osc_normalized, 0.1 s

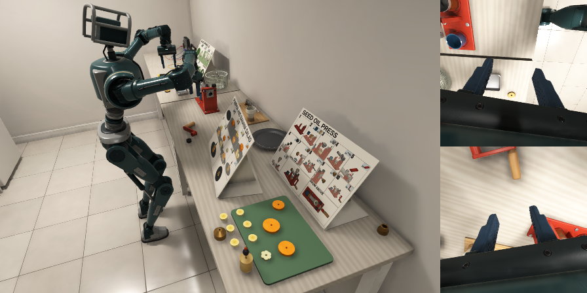R 416 -125 206, 0 0 -100, -48 88 0, 48. L 345 186 289, 0 0 -100, -98 20 0, 62. Base. Camera 82 -1529 785, 26 79 -55, 94 -35 -5

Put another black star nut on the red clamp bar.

[-0.064, -0.103, -0.038, 0.000, -0.001, -0.050, 0.12, 0.000, 0.000, 0.000, 0.000, 0.000, 0.000, -0.12, 0.000, 0.000, 0.000]
